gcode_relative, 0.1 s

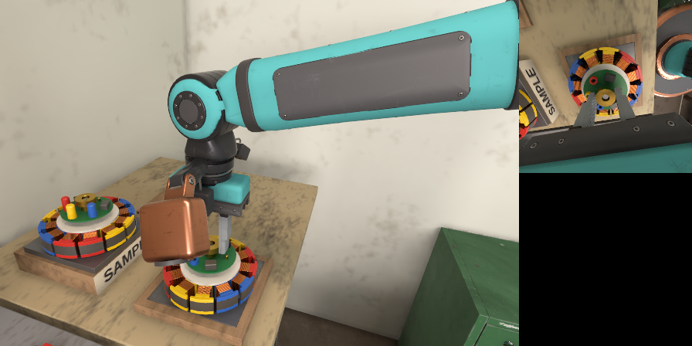R 488 66 96, 0 0 -100, -94 -33 0, 33. Base. Camera 215 364 408, 49 -77 -42, -83 -56 6

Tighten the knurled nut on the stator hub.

G91 G1 X0.0 Y0.0 Z0.0 A0.0 B0.0 C-7.3 S0.4
